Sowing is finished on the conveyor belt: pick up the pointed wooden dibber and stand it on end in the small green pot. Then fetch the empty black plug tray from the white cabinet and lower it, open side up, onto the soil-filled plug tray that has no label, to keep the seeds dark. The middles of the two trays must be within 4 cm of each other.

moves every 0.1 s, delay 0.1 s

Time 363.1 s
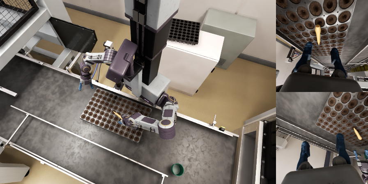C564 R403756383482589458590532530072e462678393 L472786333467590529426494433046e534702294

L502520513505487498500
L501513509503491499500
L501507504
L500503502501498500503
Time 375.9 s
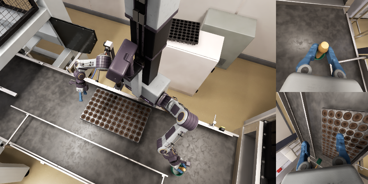C564 R399760367493586450509551586072e451682387 L569770246556569453434502425019e560691302

L505527479498501488500
L499538486497501488500
L494542492497501490500
L492540497497501492500
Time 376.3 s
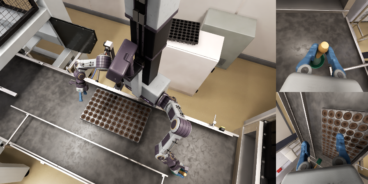C564 R399760367493586450509551586072e451682387 L571779240564560452435509425019e549701293

L492536498498501495500
L495528499499501497500
L497521499
L499516499
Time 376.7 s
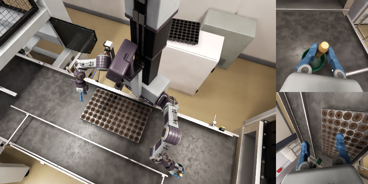C564 R399760367493586450509551586072e451682387 L569790239567554450435512425019e542710288

L499513499
L499509499
hold
hold
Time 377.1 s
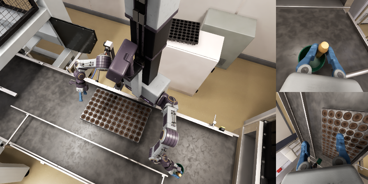C564 R399760367493586450509551586072e451682387 L568794239567554449435511425019e541712286

hold
L500501501
L500500500500500500537
hold
hold
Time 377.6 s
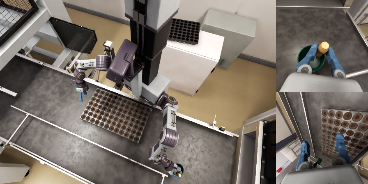C564 R399760367493586450509551586072e450682387 L568794239567554449434511425023e541713286

hold
hold
hold
hold
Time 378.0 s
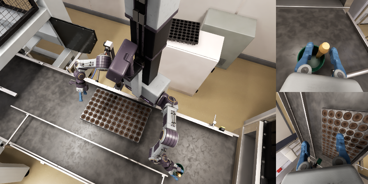C564 R399760367493586450509551586072e451682387 L568794238567554449434511425053e541712286

hold
R500500500500499500496 L500498501
R499501497500494502500 L495491504
R499501494501489504491 L490482508
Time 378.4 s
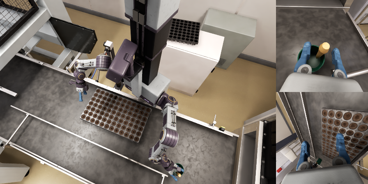C564 R399760367494586450507551586072e450682387 L568793239567554449434511425056e541712287

R498502491501484507500e494505493 L482469513
R498502490501482508491 L477458515501501500500e492465523
R497503489501480509500 L476452514503506502500e501456531
R497503488501479508494 L476451512506512505500
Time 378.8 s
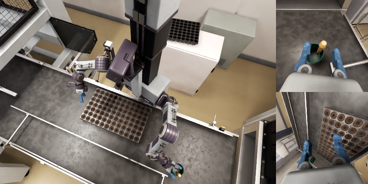C564 R398760364496586450486549586058e448683385 L561781243565555448433511427056e539701293

R497503488501479508500 L475455510508516506500
R498503488501479508494 L473461509508518507503
R497503489501479509500 L474472508509519507500
R497503489501479509495 L476482507509520507497
